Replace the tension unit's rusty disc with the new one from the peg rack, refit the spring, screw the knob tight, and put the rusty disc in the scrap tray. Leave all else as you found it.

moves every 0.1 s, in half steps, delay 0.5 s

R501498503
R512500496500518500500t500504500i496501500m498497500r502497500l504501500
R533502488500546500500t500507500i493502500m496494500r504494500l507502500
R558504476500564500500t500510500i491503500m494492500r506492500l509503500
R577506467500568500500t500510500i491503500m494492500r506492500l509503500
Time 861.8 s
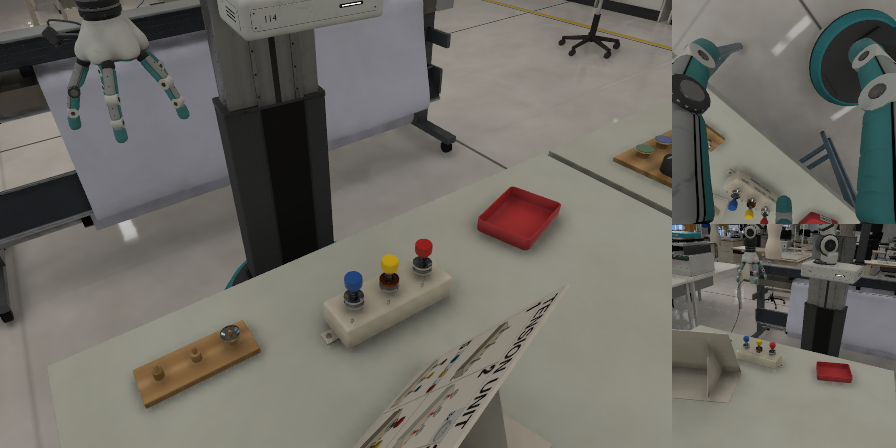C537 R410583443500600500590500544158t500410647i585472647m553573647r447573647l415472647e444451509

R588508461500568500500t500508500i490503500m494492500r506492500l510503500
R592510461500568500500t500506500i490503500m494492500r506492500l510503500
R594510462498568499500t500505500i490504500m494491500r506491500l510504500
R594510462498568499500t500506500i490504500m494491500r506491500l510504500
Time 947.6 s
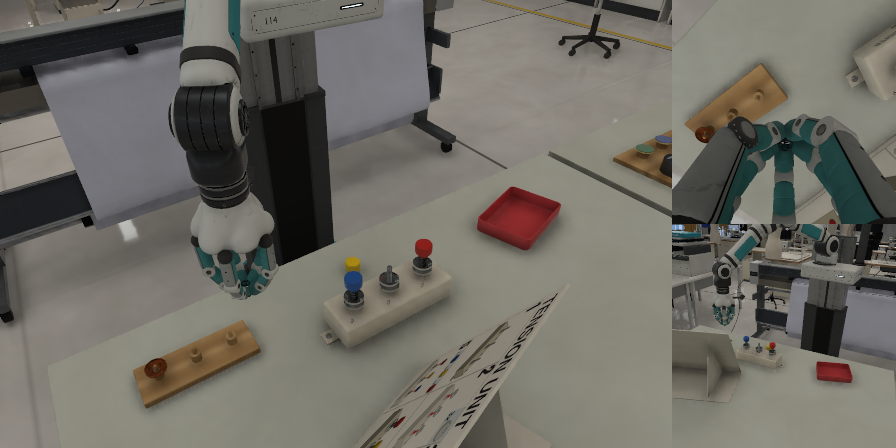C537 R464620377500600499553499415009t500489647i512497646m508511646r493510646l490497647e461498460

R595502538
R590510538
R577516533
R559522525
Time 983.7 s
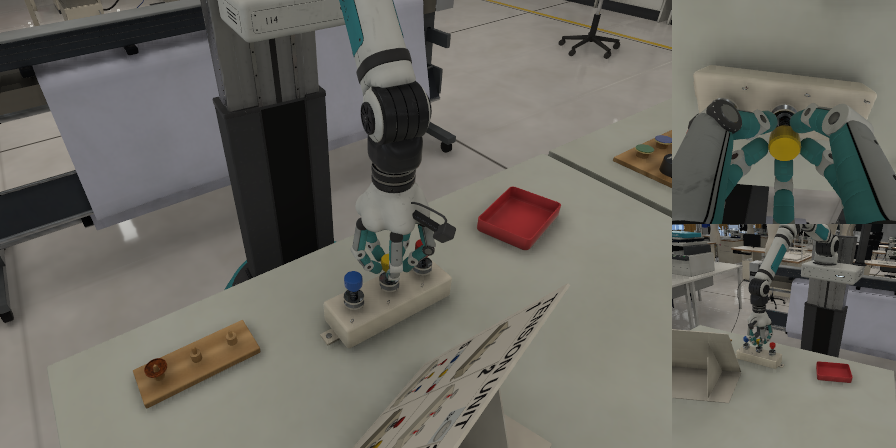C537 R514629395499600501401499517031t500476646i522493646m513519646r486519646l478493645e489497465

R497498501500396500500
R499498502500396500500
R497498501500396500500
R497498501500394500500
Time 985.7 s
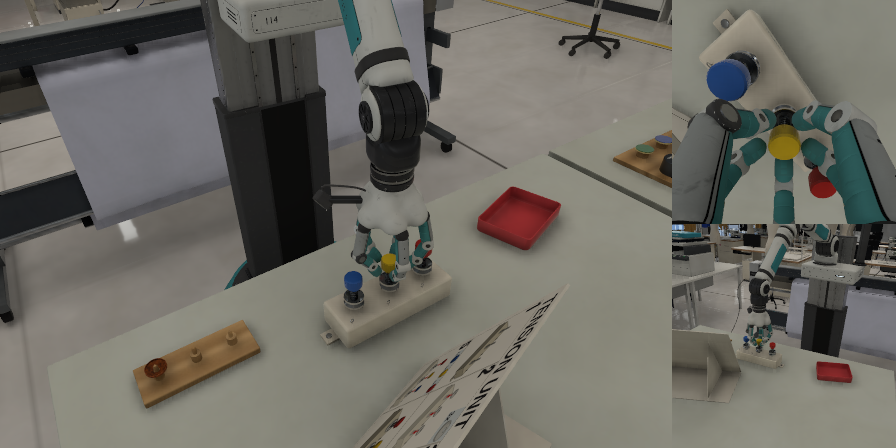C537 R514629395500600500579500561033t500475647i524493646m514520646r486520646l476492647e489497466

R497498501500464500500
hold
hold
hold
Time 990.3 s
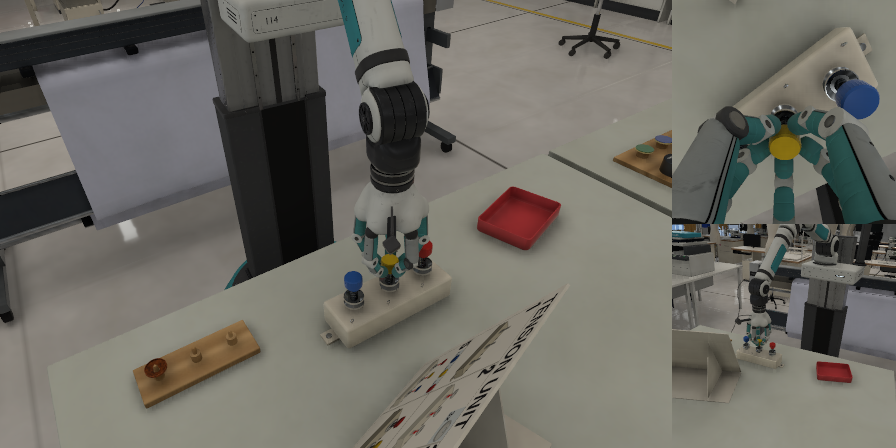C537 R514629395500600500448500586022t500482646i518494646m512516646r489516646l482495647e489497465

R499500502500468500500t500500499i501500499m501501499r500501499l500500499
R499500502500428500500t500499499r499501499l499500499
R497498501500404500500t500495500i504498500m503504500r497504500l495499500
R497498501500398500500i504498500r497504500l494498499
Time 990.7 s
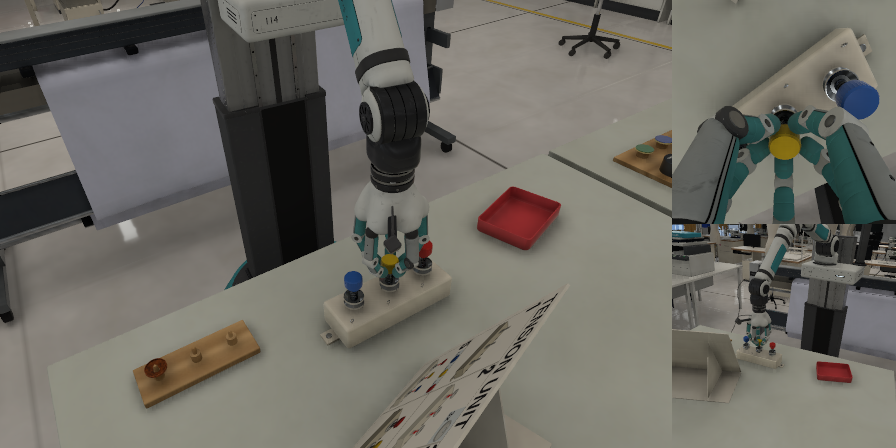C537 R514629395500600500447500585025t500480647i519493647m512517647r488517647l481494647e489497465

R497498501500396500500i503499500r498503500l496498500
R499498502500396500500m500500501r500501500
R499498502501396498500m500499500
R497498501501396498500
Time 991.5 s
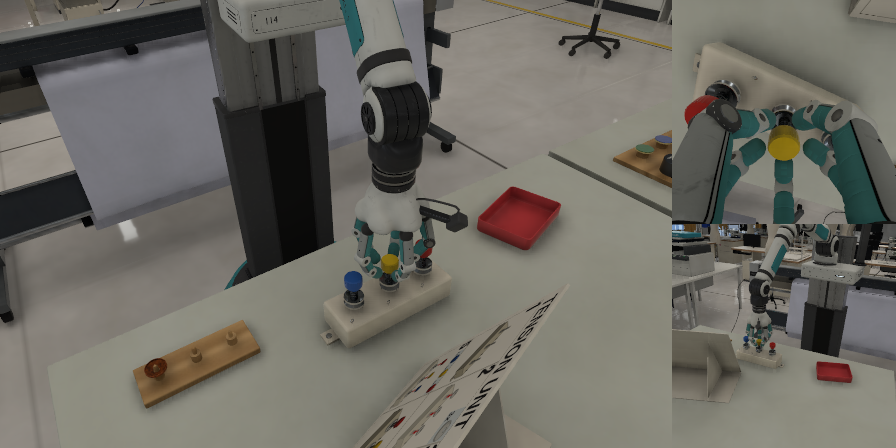C537 R514629395499600500401499486035t500475647i524492646m515521647r485521646l476492646e489497465

R497498501500396500500
R497498501500398500500
R499498502500398500500
R499498502500396500500
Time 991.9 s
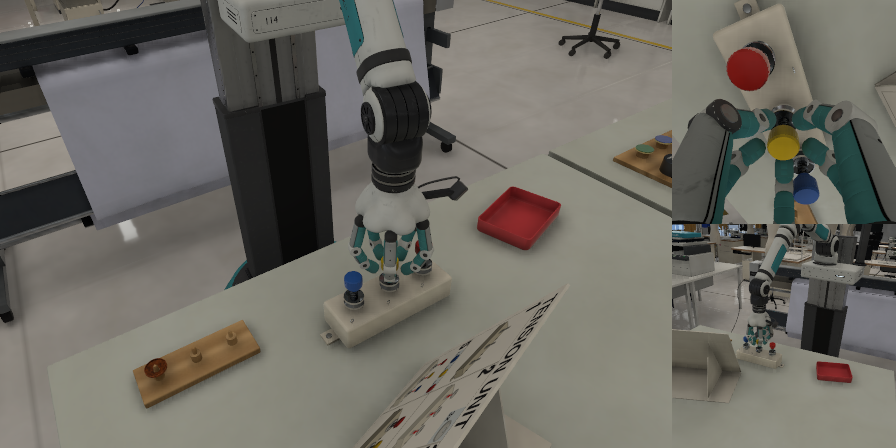C537 R514629395499600500440500420035t500475647i524492646m515520646r485521646l475492646e489497465

R497498501500396500500
R497498501500396500500
R497498503500396500500
R498498504500396500500
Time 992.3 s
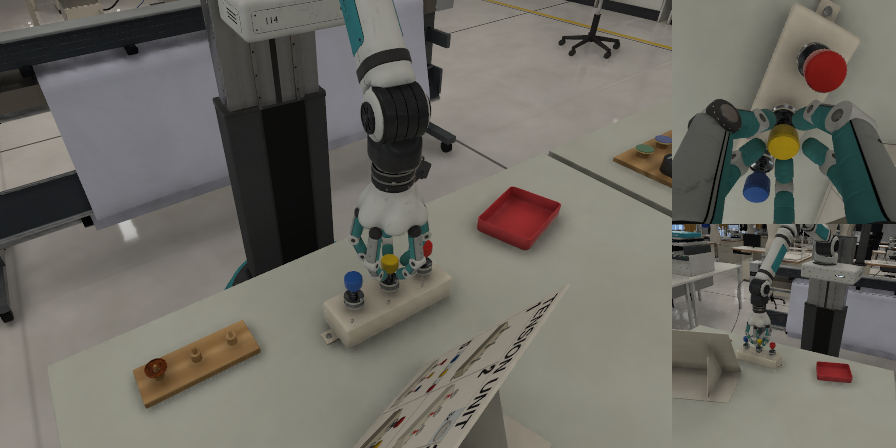C537 R514629395499600500514500401035t500475647i524492646m515520646r485521646l475492646e489497466

R499496502500396500500
R500498500500396500500
R498498499500396500500
R497498501500396500500
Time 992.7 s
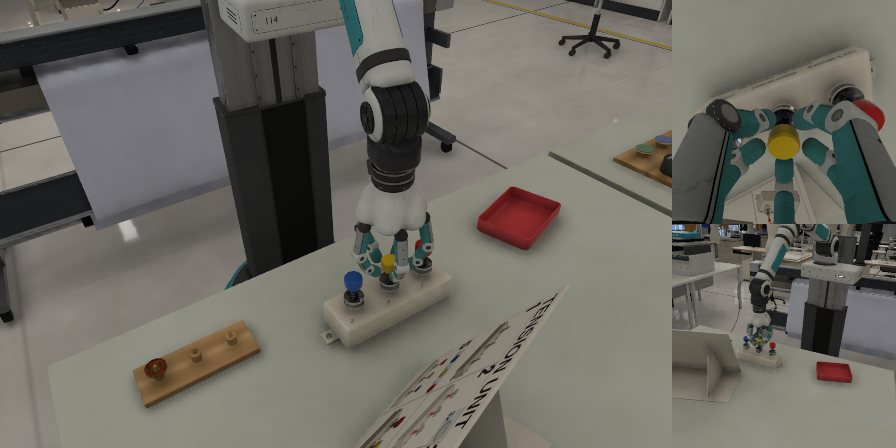C537 R514629395500600499580500440035t500475647i524492646m515520646r485521646l475492646e489497466

R497498501500398500500
R497498503500398500500
R498498504500396500500
R499498502500396500500
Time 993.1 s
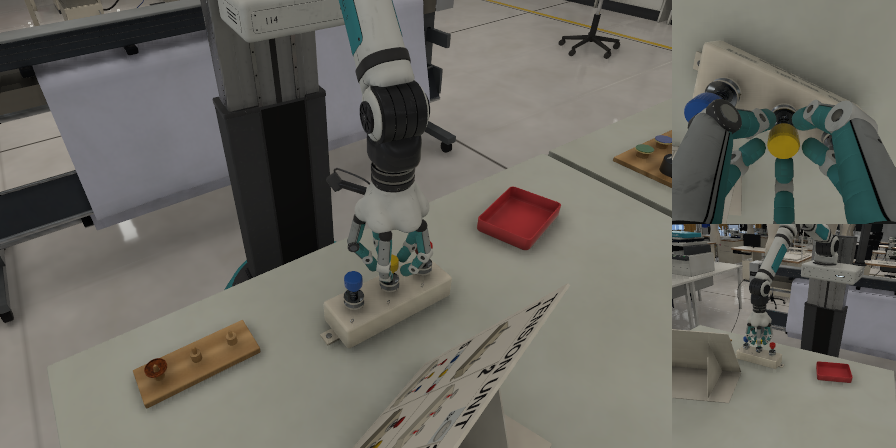C537 R514629395500600500599500515035t500475647i524492646m515520646r485521646l475492646e489497466

R497498501500396500500
R497498501500410500500
R497498501500448500500
hold
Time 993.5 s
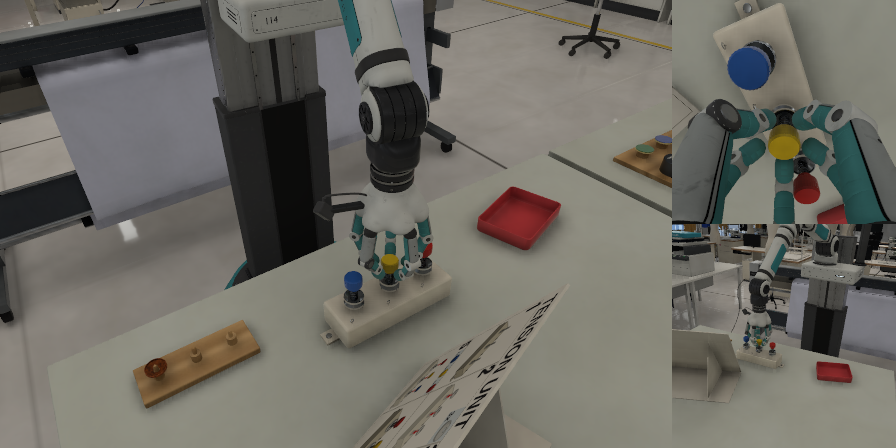C537 R514629395500600500560500580035t500475647i524492646m515520646r485521646l475492646e489497466

hold
Rt500501500
R499498502501502498500t500504500i496501500m498497500r502497500l504501500
R499498502501504498500t500505500m497497500r504495500
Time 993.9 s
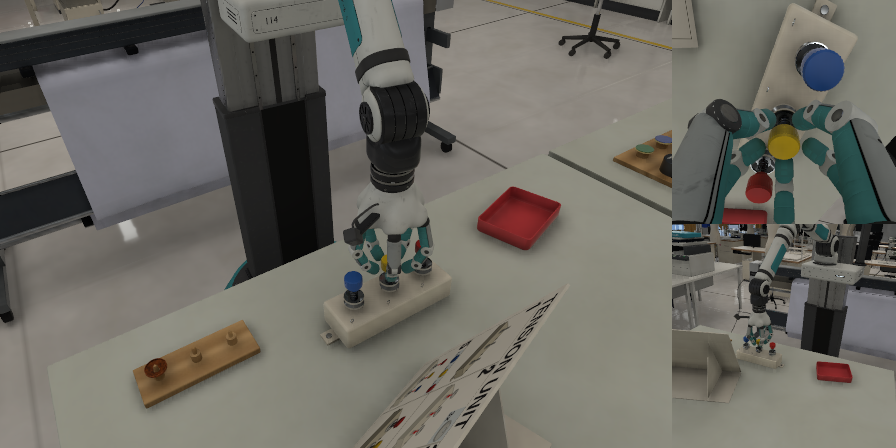C537 R514629395500600500494500600035t500475647i524492646m515520646r485521646l475492646e489497465

R497498501500512500500t500505500i496501500m497497500r502497500l505502500
R497498501500544500500t500505500i495502500m497497500r502496500l505502500
R497498501500576500500t500500499i495502500m497496500r502496500l505502500
R497498503500590500500t500502499i499501499m499499499r500499500l501500499
R498500504500594500500t500506497i494502496m496494496r504495497l506502496
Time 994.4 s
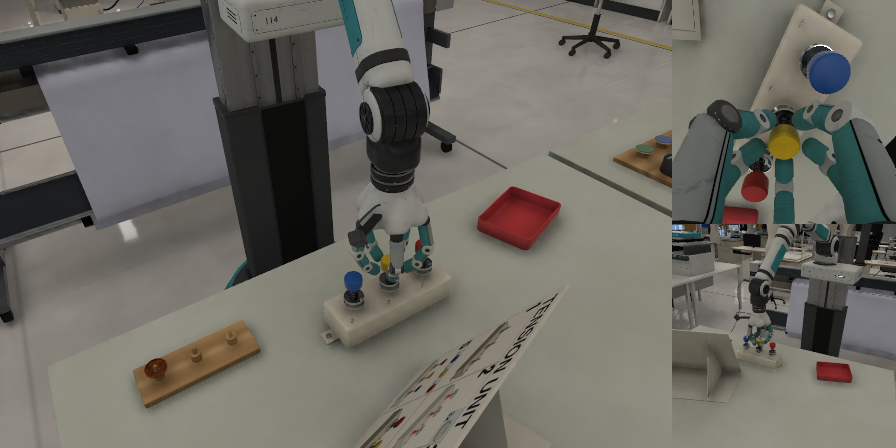C537 R514629395500600501492499600033t500476647i524492646m515520646r485520646l476492647e489497465

R499500502500594500500t500511495i489505493m493490493r507491493l512504492
R499498502499594502500t500512494i486506492m491488492r509489492l515504492
R499498502500594500500
R499496502500592500500
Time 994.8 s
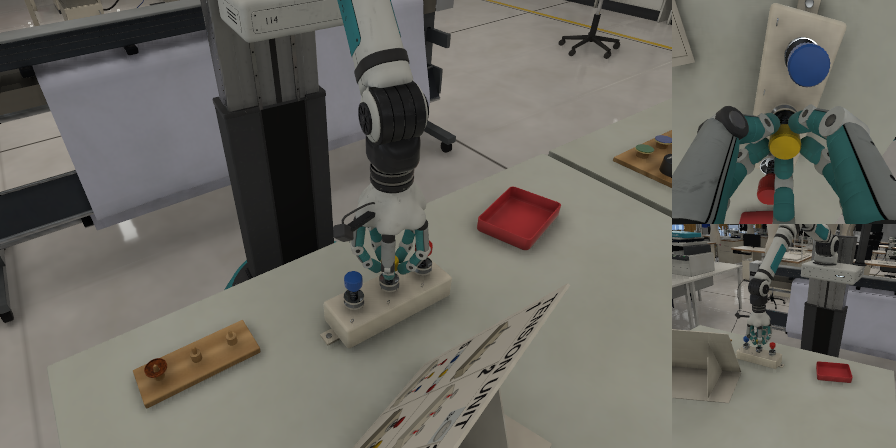C537 R514629395501600501524499597025t500480647i519493647m513517647r488516647l481494647e488497465

R499496502500592500500
R499496502500594500500l514503493
R499496502500594500500
R499496502500592500500
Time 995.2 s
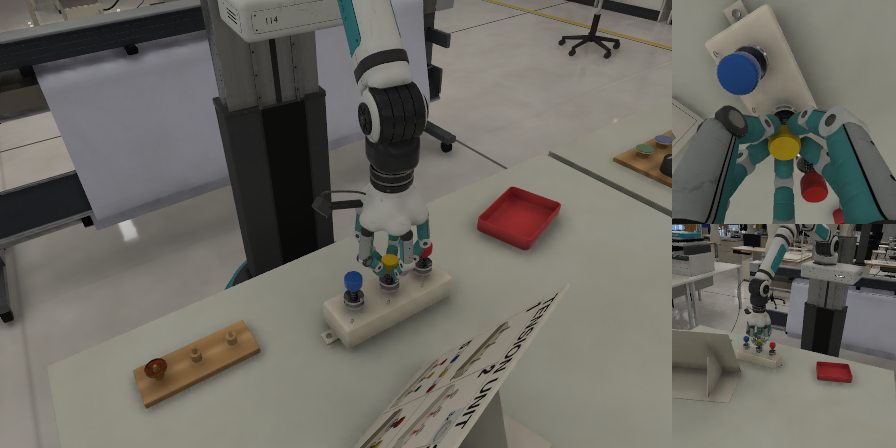C537 R514629395500600500581500558022t500481646i518494646m512516646r489515646l482495646e489497466

R499496502498582499500
R499496502498570499500
R499496502500564500500
R499496502500564500500
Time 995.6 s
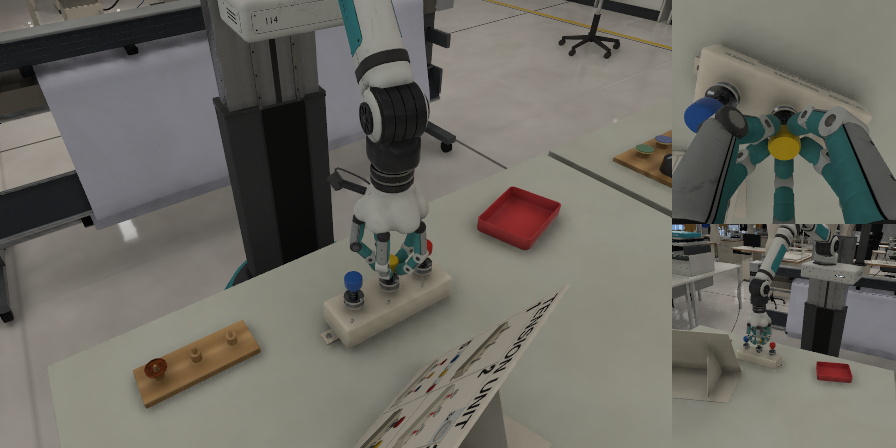C537 R514629395500600500600500492022t500481646i518494646m512516646r489515645l482495646e489497466

R499496502500564500500
R499496502501564498500
R499496502501564498500t500509496i490505494m493491494r506491495l512501494
R499496502500564500500t500510495i488505493m492489493r507490494l513501493
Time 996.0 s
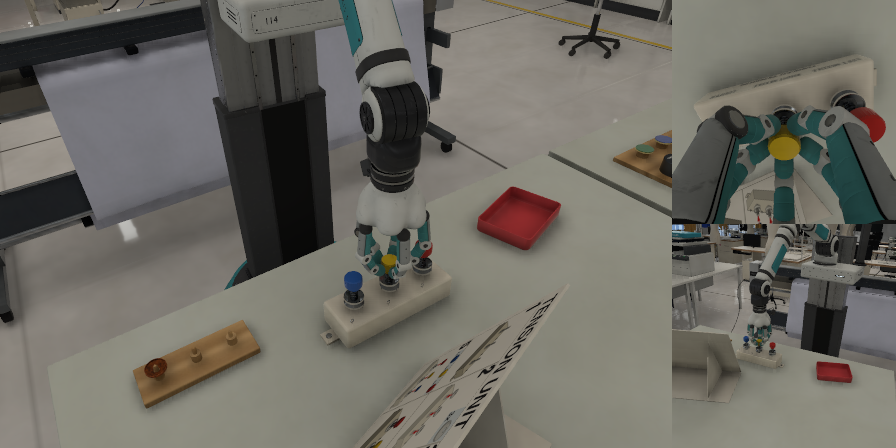C537 R514629395500600499576500435022t500481646i518494646m512516646r489515645l482495646e489497466

R499496502498564499500t500507497i492504496m494492496r505493496l510500496
R499496502498564499500
R499496502500564500500t500509496i490505495m493491495r506492495l511501495
R500498500500564500500t500508496i491504495m494492495r505493495l510500495
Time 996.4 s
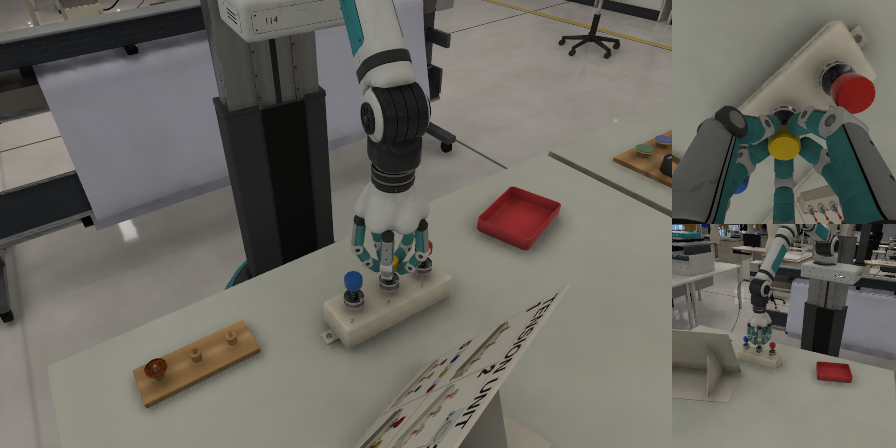C537 R514630395499600500537500407022t500481646i518494646m512516646r489515645l482495646e489497466

R500498500500564500500
R499496502500564500500i491505495m493491494r505492495l511501494
R499496502500566500500t500509496i489506494m492490494r506490495l512501494
R500496500498566499500t500510495i488506493m491489493r506489494l514501493
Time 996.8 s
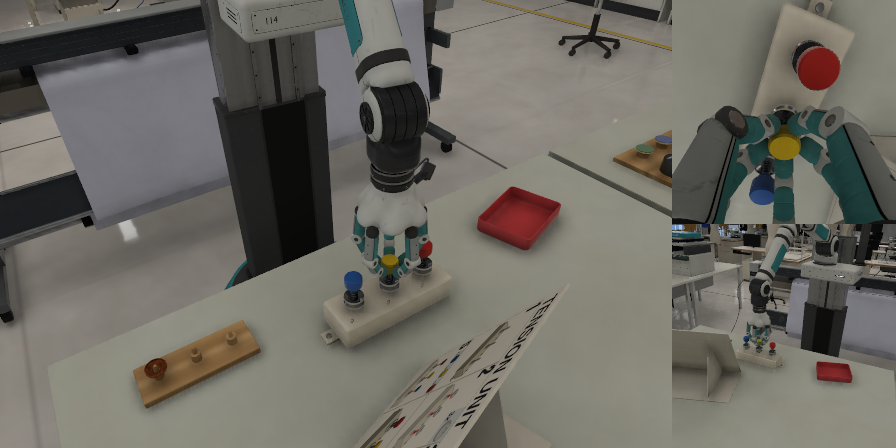C537 R514629395500600500489500401023t500481647i518494646m512516646r489516646l482494646e489497466

R498496499498564499500i488507493m490489492r506488493l515500493
R498496499500562500500t500511494
R498496499500548500500i489509493r504486493l515498493
R497496501500530500500i489511493m488492493
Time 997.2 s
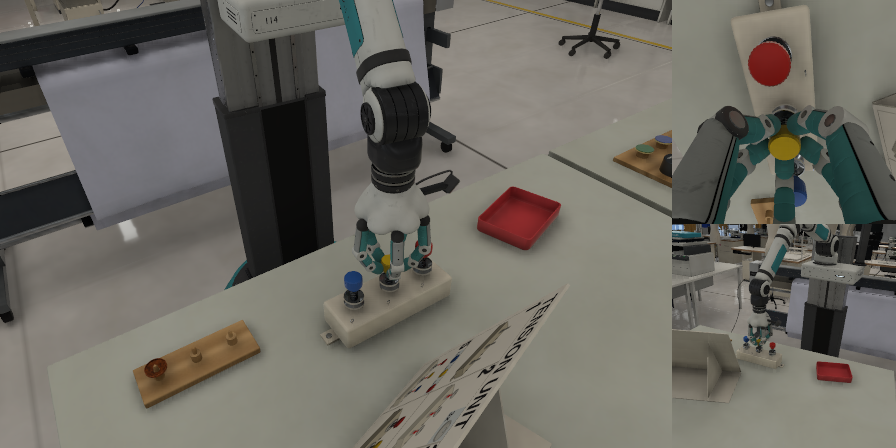C537 R514629395499600500444500417023t500481647i518493646m512516646r489516646l482495646e489497465

R497496501500522500500
R497498501500500500500t500510495i490512493m487492493r503485493l515497493
hold
hold
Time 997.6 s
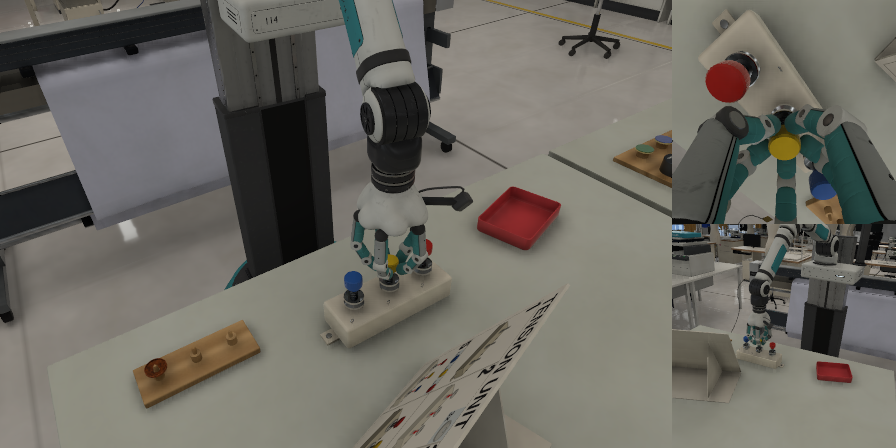C537 R514629395499600501412500452022t500482646i517491646m514514646r491517646l482496646e489497465

Ri490512493r503485493l516497493
hold
Rt500509495i490508493m490492493r505488493l513500493
Rt500504498i496505497m495497497r501493497l506499497
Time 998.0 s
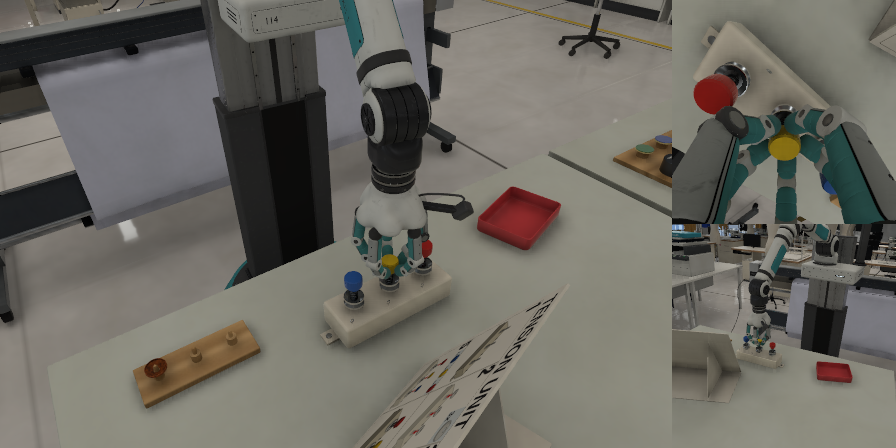C537 R514630395499600501407500464022t500482646i517492646m513514646r491517646l482496646e489497465

Rt500499500i501500500m500501500r500500501l500501500
R497496501r499500500l499500500
Rm500501500r499500500
Rt500500499i501501500m500501500r499500500l499499500
Rt500498500i502500500m501502500r498501500l499499500
Rt500494500i506500500m503505500r496505500l495498500
Rt500492500i508500500m503505500r494505500l494498500
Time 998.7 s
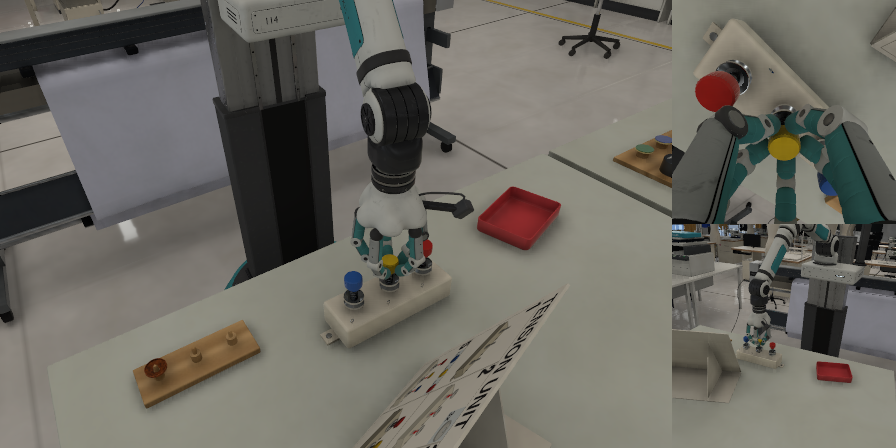C537 R514629395499600501407500462024t500480647i518491646m514515646r490518646l481495646e489497465

Rt500495500i506500500r496503500l495498500
Rm500503500
Rl499499500
hold
R499486502500492500500
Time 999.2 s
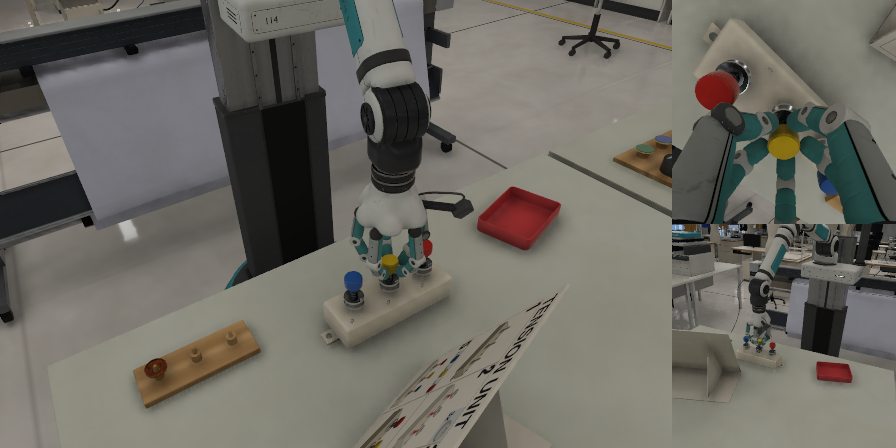C537 R514629395499600501407500463030t500477647i521491646m515518646r488520646l478494647e489497465

R497472501500482500500
R480464496500464500500
R456466486500446500500
R429474472500434500500
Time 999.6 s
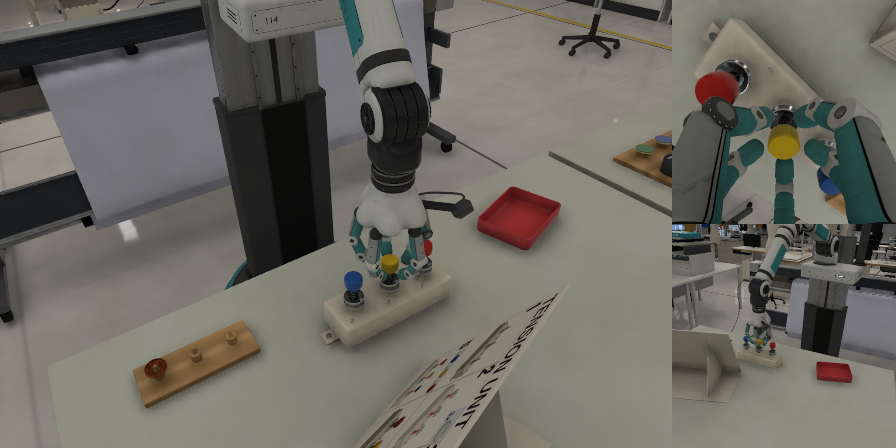C537 R514629395499600501407500463039t500472647i527491646m516522646r484523646l474492647e489497465

R411480465500432500500
R401486463500432500500
R399490462500430500500
R399492462500430500500
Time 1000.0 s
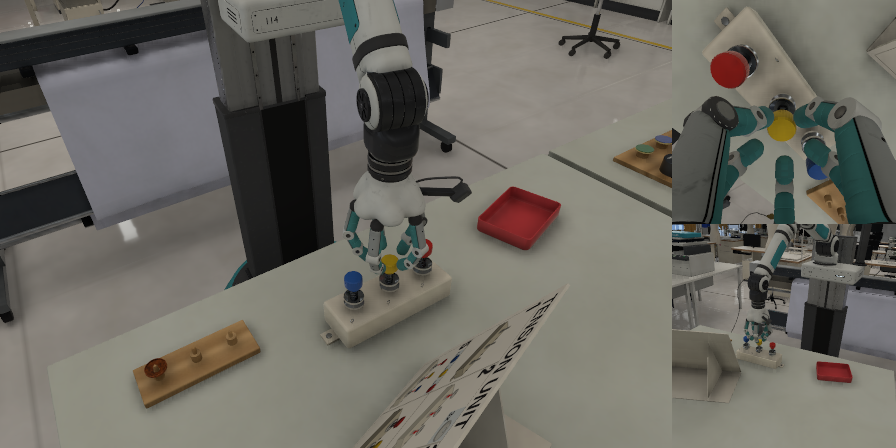C537 R511624394499600501417500445040t500472647i527491646m516523646r484523646l474492647e488494467

R399494462500430500500
R398496464500430500500
R400498464500432500500
R401498463499432502500
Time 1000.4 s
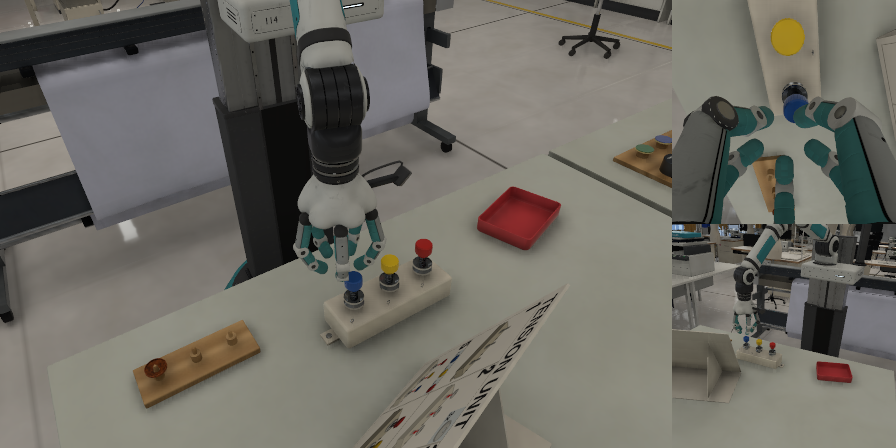C537 R492620386499600500455500411040t500472647i527491646m516523646r484523646l474492647e478493465

R401502463499430502500
R403502462499430502500
R403504462500432500500
R406506465498432499500
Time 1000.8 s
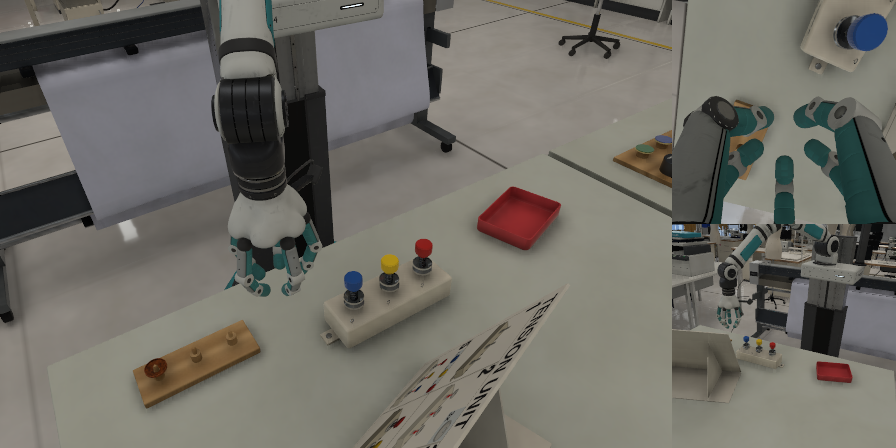C537 R470619378500600500506500400040t500472647i527491646m516523646r484523646l474492647e467496461

R413510470497430501500
R430510475499436502500
R446512479499446502500
R462512486498466499500
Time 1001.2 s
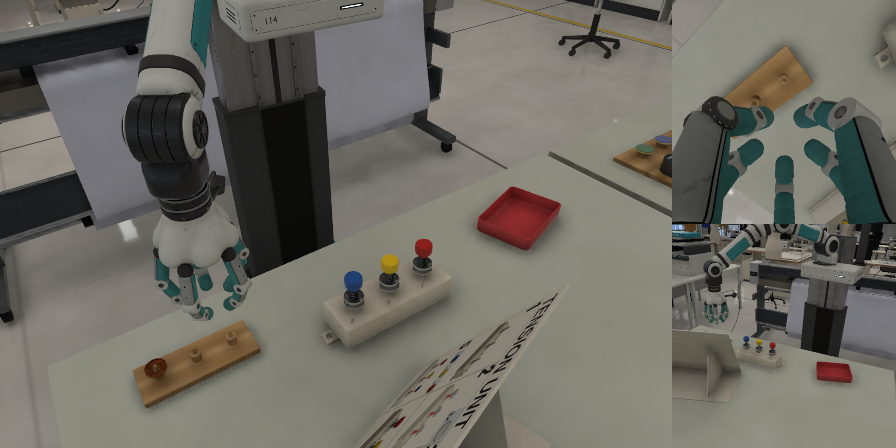C537 R448620369499600500555500417040t500472647i527491646m516523646r484523646l474492647e456505458

R478512495
R492510499499498502500
hold
R501502503
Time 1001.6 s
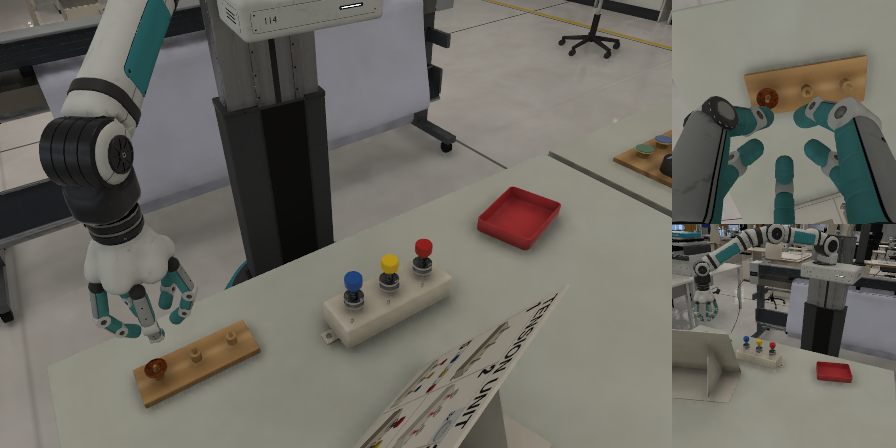C537 R431623363500600500588500453040t500472647i527491646m516523646r484523646l474492647e447518456

R501500503
hold
hold
hold
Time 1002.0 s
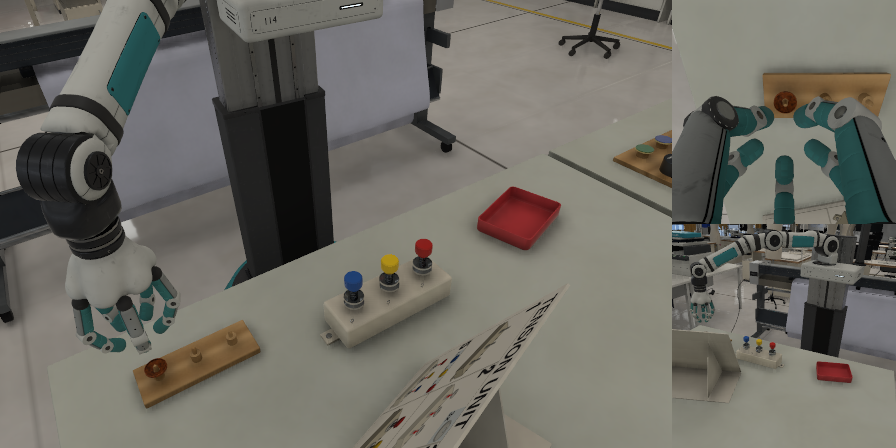C537 R426626361500600500593500462040t500472647i527491646m516523646r484523646l474492647e444527455

hold
hold
R505496504
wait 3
R500500504
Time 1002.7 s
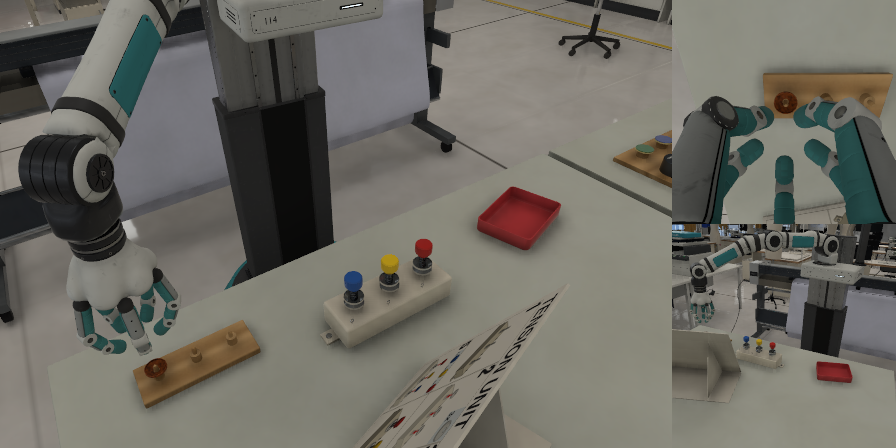C537 R426626361500600500593500462040t500472647i527491646m516523646r484523646l474492647e445527455

R500510504e500514500
R500526504e500532500
R501540503e500548500
R501548503e500554500
R501550503e500554500
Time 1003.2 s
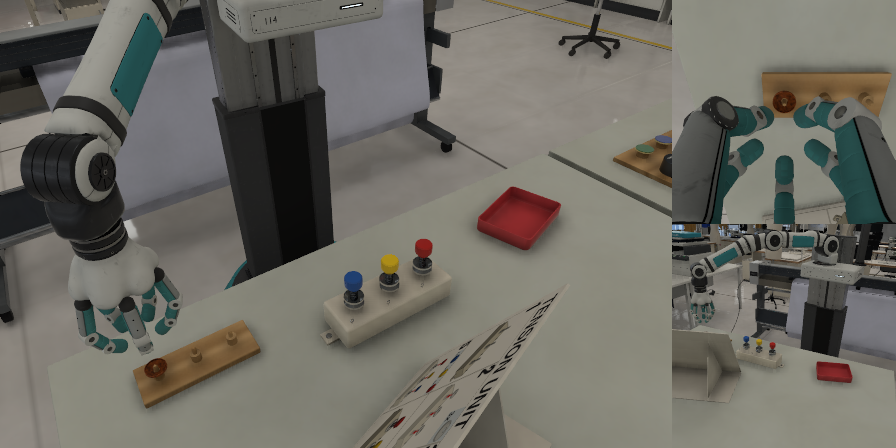C537 R427626361500600499593500462040t500472647i527491646m516523646r484523646l474492647e445527455

R501542503e500546500
R501522503e500530500
R501526503e500534500
R500532504e500538500
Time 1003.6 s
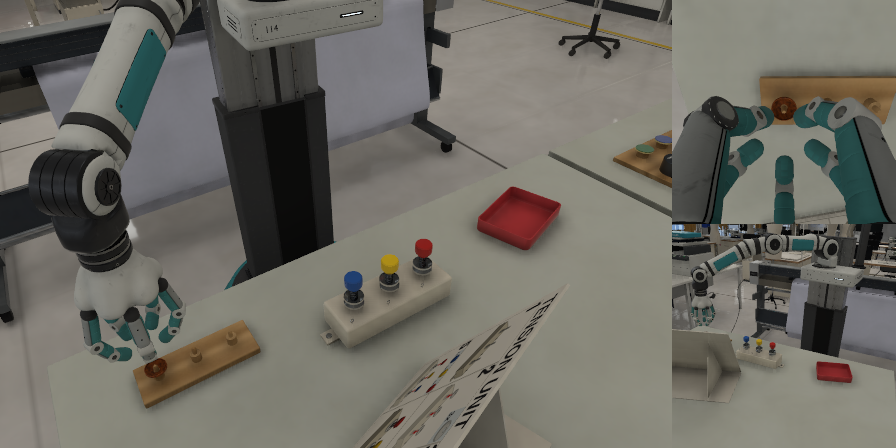C537 R427632361500600500593500462040t500472647i527491646m516523646r484523646l474492647e445533455

R501522503e500530500
hold
hold
hold
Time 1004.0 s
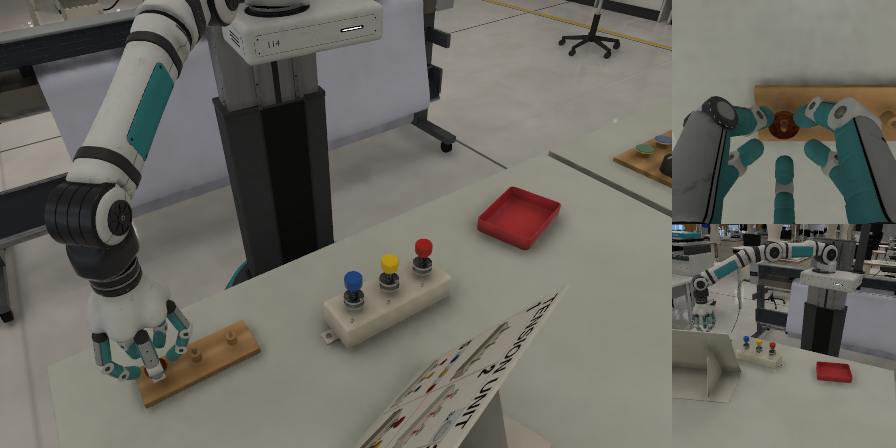C537 R427641361500600500593500462040t500472647i527491646m516523646r484523646l474492647e445541455

hold
hold
Rt500503500i499501500m499499500r501498500l503501500
R501500503t500505500i495502500m497496500r502496500l505501500
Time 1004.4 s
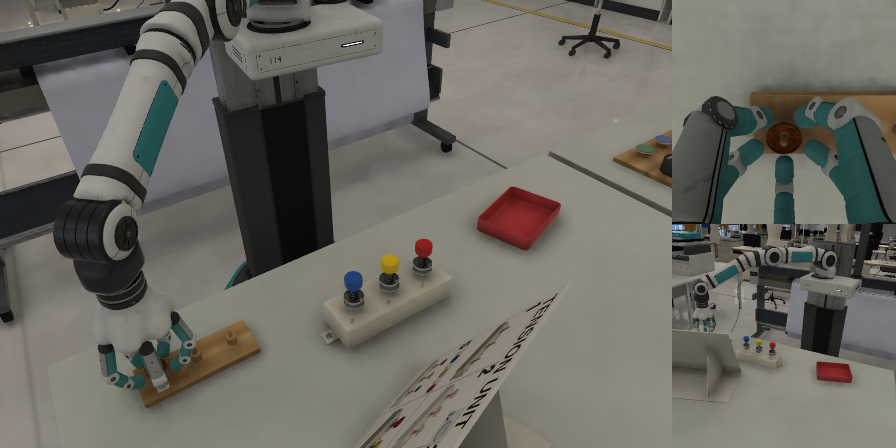C537 R427646361500600500593500462040t500472647i527491646m516523646r484523646l474492647e445547455

Rt500505500i492503500m498497500
Rt500505500i496501500m498497500r503496500l505501500
Rt500505500i496502500m498497500r503496500l505502500
Rt500501500i501500500m498497501l501501500
Rt500502499i498501499m499499500r501498499l503501499
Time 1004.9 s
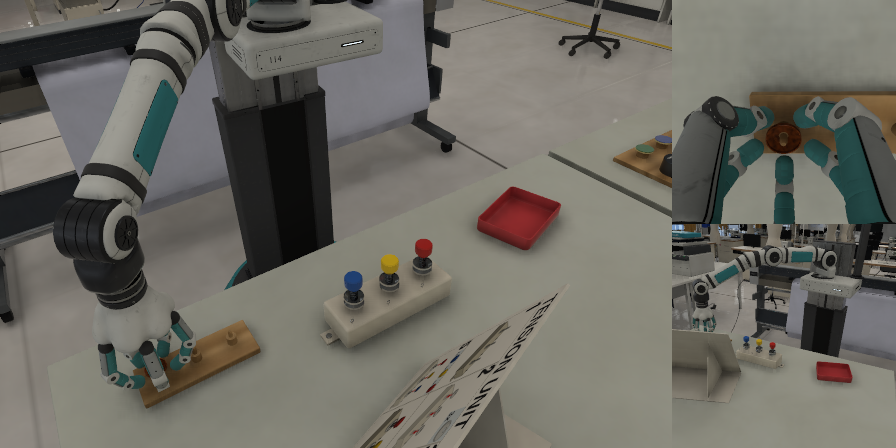C537 R427646361500600500593500462039t500473647i527491646m516523646r484522646l474492647e445547455

Rt500505497i494502497m497496497r503495497l507502496
hold
hold
R501486503l505501498
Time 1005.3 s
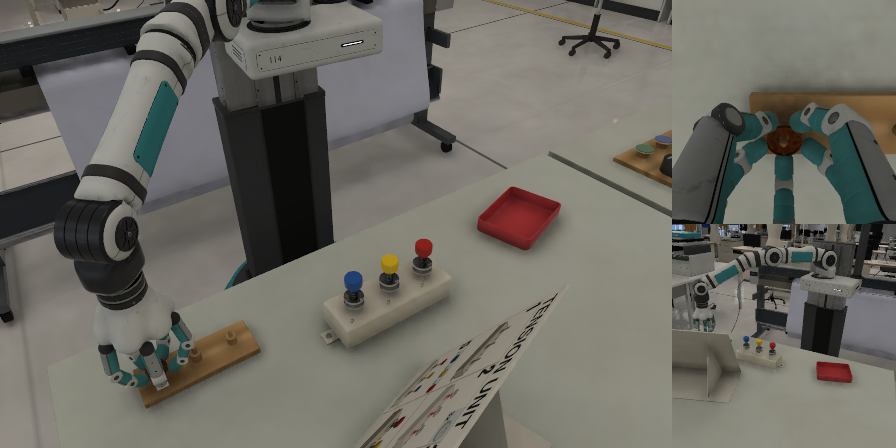C537 R427646361500600500593500462029t500478647i521493647m514519646r487518647l479493647e445547455

R500472504m497496498
R506460507500502500500i495501498
R513454510500504500500
R536446522500506500500
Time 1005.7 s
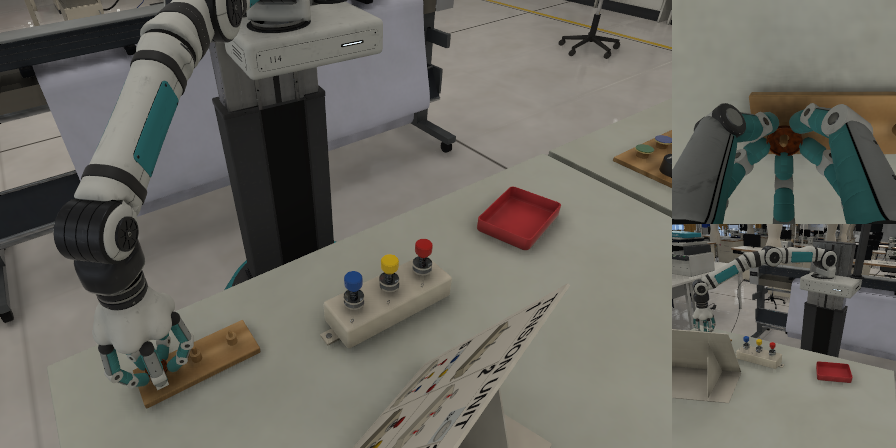C537 R427646361500600500593500462028t500479647i521493646m513519646r487518647l480494647e445547455

R560440538500506500500
R578444548500506500500
R586454553500506500500
R592464556
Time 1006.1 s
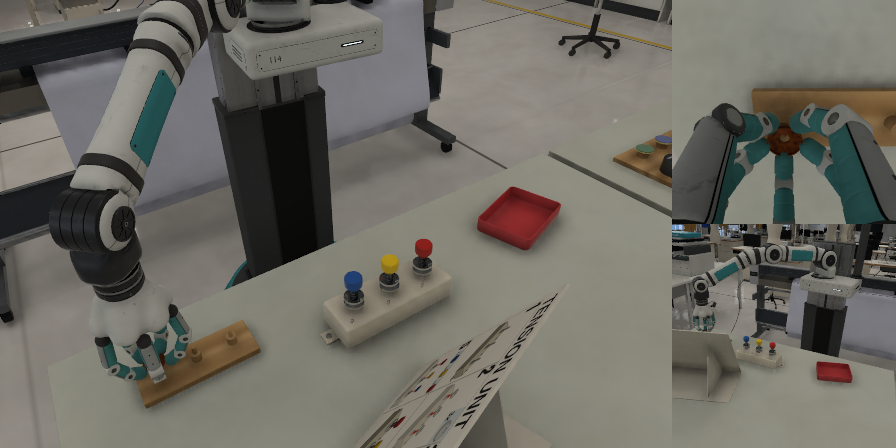C537 R427642361500600499592500462028t500479646i521493646m513519646r487518647l480494647e445542456

R593468557501504498500
R594474555501506498500
R594480555502506501500
R594484555502506501500
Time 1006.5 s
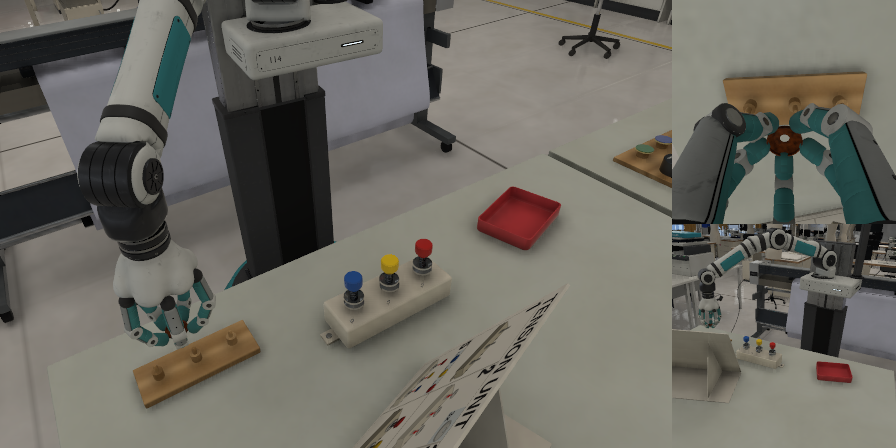C537 R439630368500600499591500457028t500479646i521493646m513519646r487518647l479494647e451522459

R593484557501504498500
R593486557501504498500i495502498r504496498l506500498
R595488557501506498500
R596492555501506498500
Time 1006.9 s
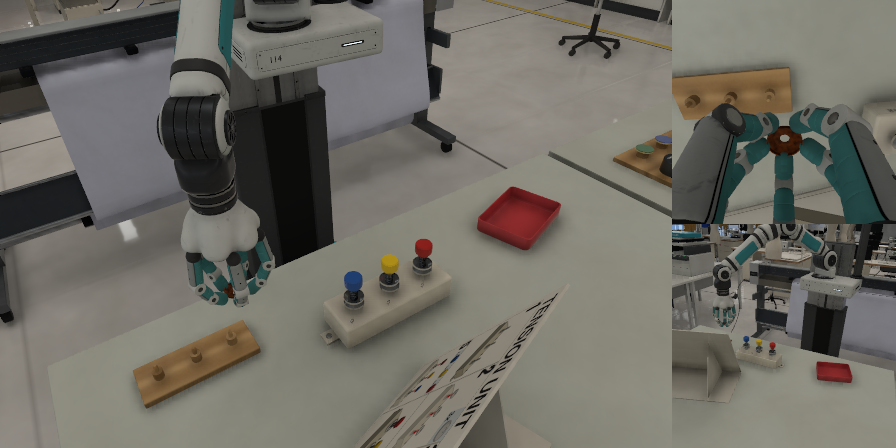C537 R459624380500600499589500454028t500479646i521493646m513519646r487518647l479494647e460506467

R594492555500504500500
R594492555500504500500
R593494558503506499500
R593496557503506499500
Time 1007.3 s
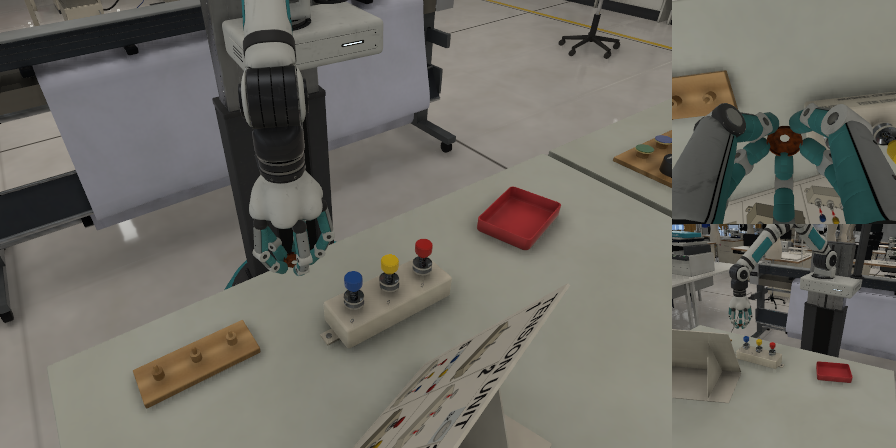C537 R480621391499600499587500451028t500479646i521493646m513519646r487518647l479493647e470497473

R592500554501504498500
R594500555501504498500
R594500555500506500500
R593504557500506500500t500503499r503495497l506502497
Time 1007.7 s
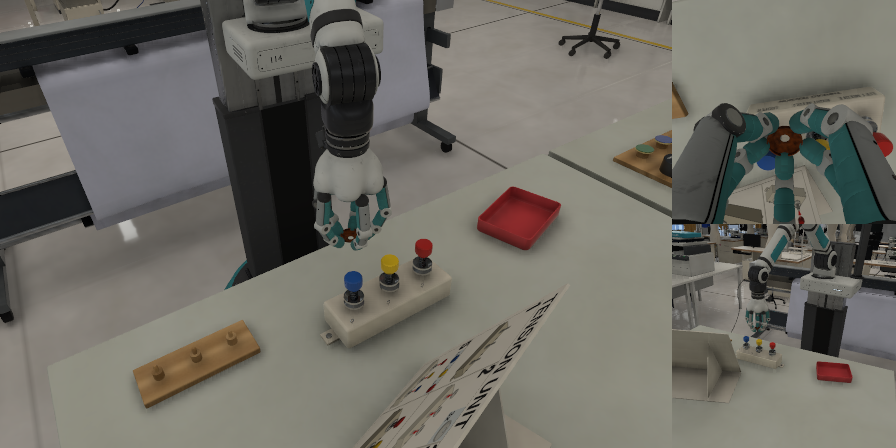C537 R501619403499600499585500447028t500479646i521493646m513519646r487518647l480493647e480492480

R592508556501504498500
R590508553501504498500
R590508553501506498500
R592510554501506498500
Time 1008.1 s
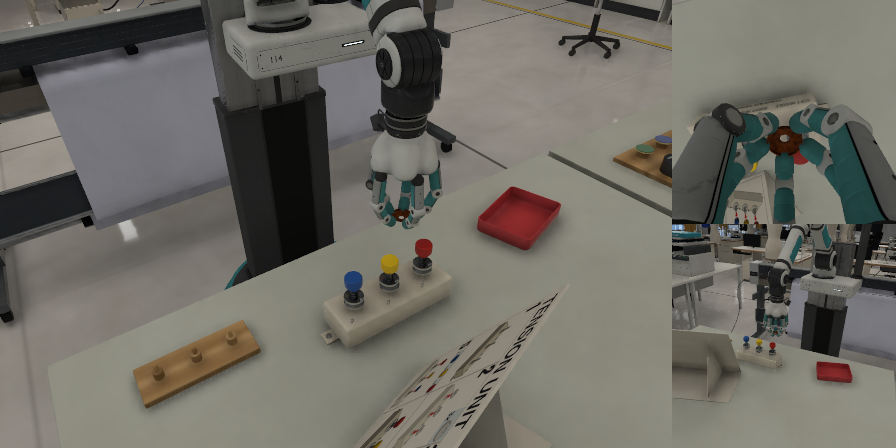C537 R522619415499600500583500444028t500479646i521493646m513519646r487518647l480493647e489490485

R592514556501504498500
R590516555498504499500
R588520554500506500500
R587526552501506498500
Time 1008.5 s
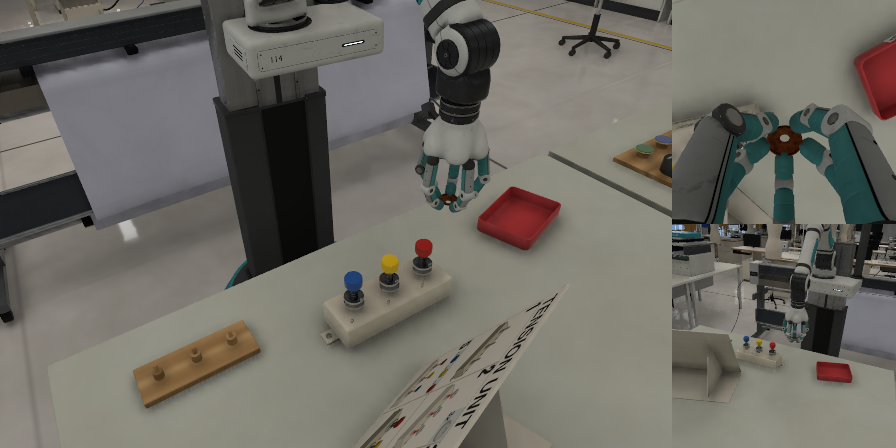C537 R544621427499600499580500440028t500478647i521493646m513519646r487518646l480493647e499491490

R579532549501504498500
R560536538501504498500
R540536528499504497500
R522532516
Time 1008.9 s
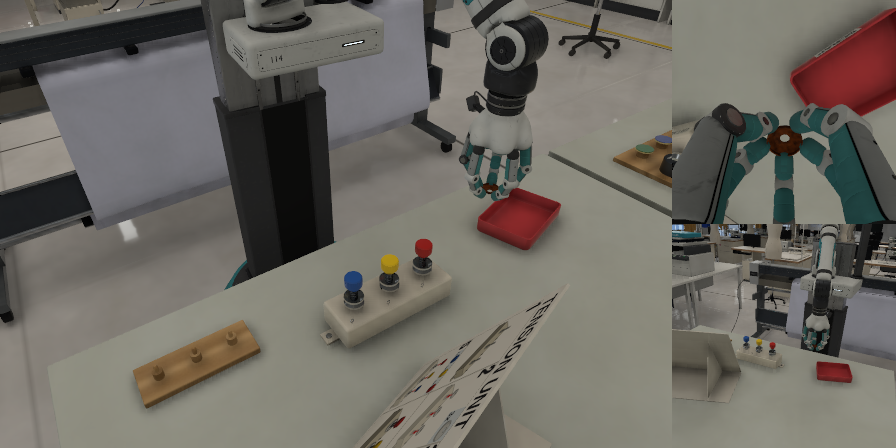C537 R564624438499600499578500437028t500478647i521493646m513519646r487518646l480493647e510495494

R510524508
hold
R497502501
hold
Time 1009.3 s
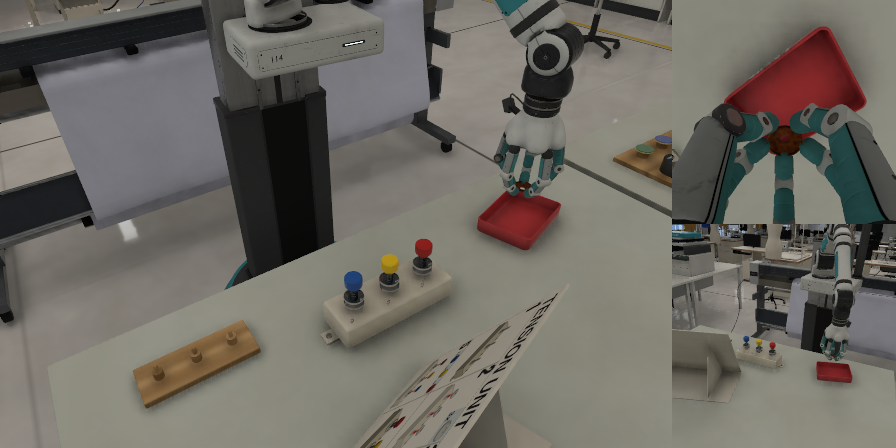C537 R582632448499600500575501434028t500479647i521493646m513519646r487518646l480493647e520503497

hold
hold
hold
R496498500
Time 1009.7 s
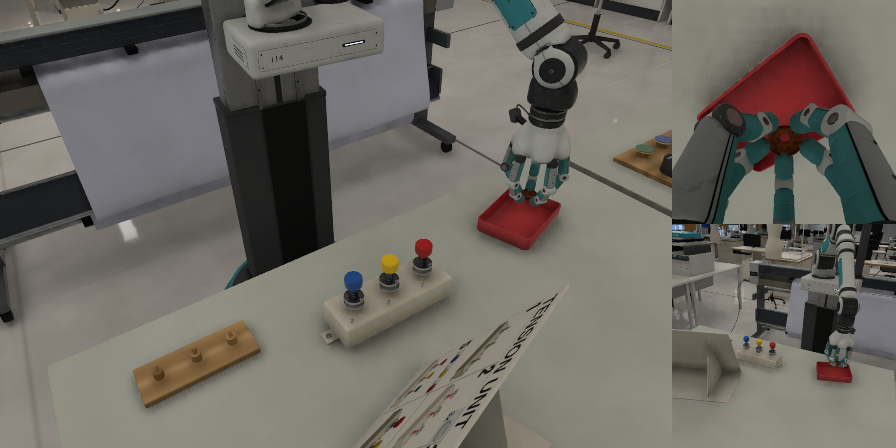C537 R585637450499600499575500434028t500479647i521493646m513519646r487518646l480493647e523507497

R494498500
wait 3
R493518497t500504498i494501497r503496498l505501498
R490540494
R492548494
